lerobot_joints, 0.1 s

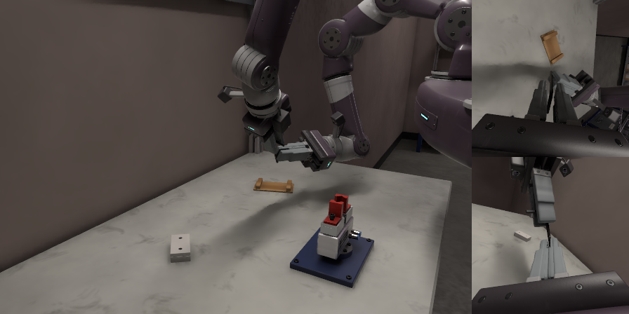R joints 24 64 48 88 -73 -99 130, 413 -115 136, 68 73 5, 61 -60 51, 4. L joints -17 34 31 93 80 39 101, 422 -69 171, -1 -65 -76, -40 -70 60, 16. Torso joints 853. Base. Camera 238 702 378, 32 -90 -29, -94 -33 0
{"right_j1.pos": 23.8, "right_j2.pos": 64.5, "right_j3.pos": 47.6, "right_j4.pos": 88.0, "right_j5.pos": -72.6, "right_j6.pos": -99.0, "right_j7.pos": 129.8, "right_grip.pos": 4, "left_j1.pos": -17.3, "left_j2.pos": 34.3, "left_j3.pos": 31.3, "left_j4.pos": 92.9, "left_j5.pos": 79.9, "left_j6.pos": 39.0, "left_j7.pos": 101.0, "left_grip.pos": 17, "t1.pos": 853.1, "forward.pos": 0.0, "left.pos": 0.0, "turn_left.pos": 0.0}

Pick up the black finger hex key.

{"right_j1.pos": 23.8, "right_j2.pos": 64.5, "right_j3.pos": 47.6, "right_j4.pos": 88.0, "right_j5.pos": -72.6, "right_j6.pos": -99.1, "right_j7.pos": 129.8, "right_grip.pos": 0, "left_j1.pos": -17.1, "left_j2.pos": 34.5, "left_j3.pos": 31.4, "left_j4.pos": 92.5, "left_j5.pos": 80.2, "left_j6.pos": 39.8, "left_j7.pos": 100.2, "left_grip.pos": 0, "t1.pos": 853.1, "forward.pos": 0.0, "left.pos": 0.0, "turn_left.pos": 0.0}
